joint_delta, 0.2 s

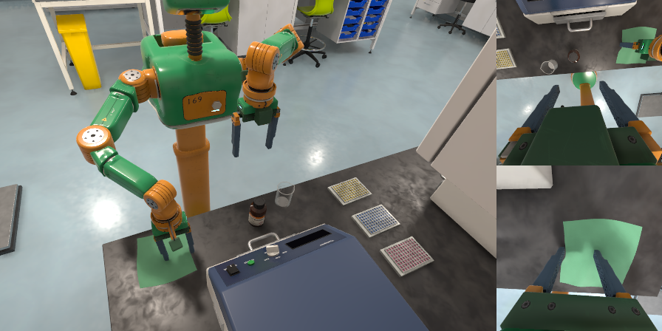R joints 80 39 -91 76 -96 75 43, 441 -183 16, 7 6 -100, -9 -99 -7, 58. L joints 134 5 -115 61 137 -97 49, 377 43 272, 0 0 -100, 0 -100 0, 80. Torso joints 874. Camera 846 -218 735, -63 34 -70, 41 91 7

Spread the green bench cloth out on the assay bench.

R478539526497539468447497 L498497500493500498497500
